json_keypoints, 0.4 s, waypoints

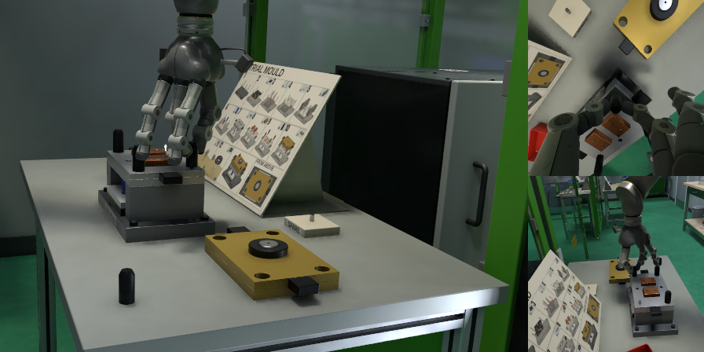R 530 -247 151, 0 0 -100, -87 -50 0, 14, tips 0 -20 175, 30 95 176, 0 17 177, -30 94 176. Camera 41 -1190 340, 55 81 -22, 83 -55 5
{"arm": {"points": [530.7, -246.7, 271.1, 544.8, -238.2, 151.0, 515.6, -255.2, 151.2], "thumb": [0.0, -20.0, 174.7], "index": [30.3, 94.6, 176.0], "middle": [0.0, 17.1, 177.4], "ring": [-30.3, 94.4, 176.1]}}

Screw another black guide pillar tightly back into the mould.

{"arm": {"points": [531.1, -246.0, 270.1, 541.5, -230.3, 150.0, 519.8, -262.7, 150.2], "thumb": [0.0, -23.1, 174.8], "index": [30.3, 94.3, 176.1], "middle": [0.0, 18.7, 177.5], "ring": [-30.3, 94.0, 176.3]}}
